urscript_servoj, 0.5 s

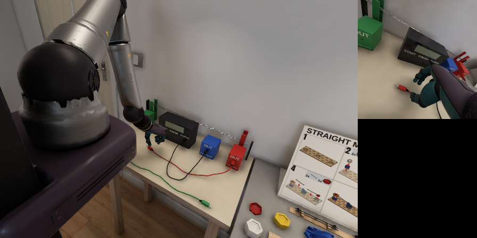R joints -28 68 -13 119 23 -36 31, 457 48 60, 4 7 -100, 90 -44 0, 27, tips 15 26 124, 24 68 126, 7 68 125, -10 40 66, -22 39 60. Torso joints 856. Base. Camera -133 -303 582, 81 32 -49, 42 -90 10
servoj([-0.4872, 1.1805, -0.2342, 2.0829, 0.4020, -0.6330, 0.5474])
rq_move(182)
set_thumb([0.015, 0.026, 0.124])
set_index([0.024, 0.068, 0.126])
set_middle([0.007, 0.068, 0.125])
set_ring([-0.010, 0.040, 0.066])
set_little([-0.022, 0.039, 0.060])
set_torso([0.856])
set_base([0.000, 0.000, 0.0000])

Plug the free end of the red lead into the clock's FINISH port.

servoj([-0.4650, 1.2761, -0.2063, 1.9976, 0.3216, -0.6698, 0.5358])
rq_move(181)
set_middle([0.007, 0.069, 0.125])
set_little([-0.021, 0.040, 0.059])
set_base([0.000, 0.000, -0.0002])
